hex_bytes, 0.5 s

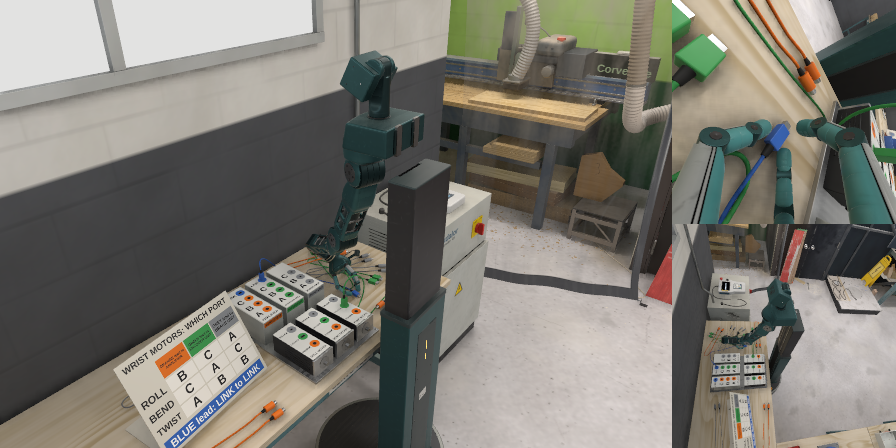R 47 1226 1690, 52 57 -63, -48 -41 -77, 34, tips 0 -25 152, 22 13 152, -22 13 153. Base. Camera 1252, -1 48 88, 100 2 0

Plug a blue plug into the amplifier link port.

7D77F0821800800800C41800800800800800800800800800800800800
